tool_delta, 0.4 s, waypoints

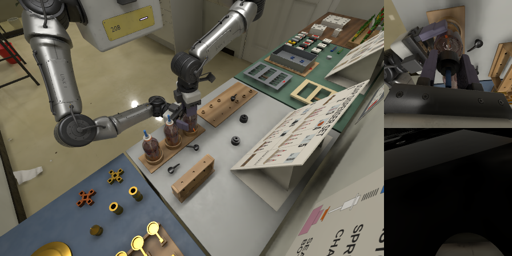R -26 540 470, 85 0 -52, 52 0 85, 56. L -26 467 469, 0 100 0, 42 0 -91, 35. Base. Camera 608, -3 78 63, 100 3 0

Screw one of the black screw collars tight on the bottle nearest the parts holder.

R501499499501499500490 L501500501500501602466 B500500500
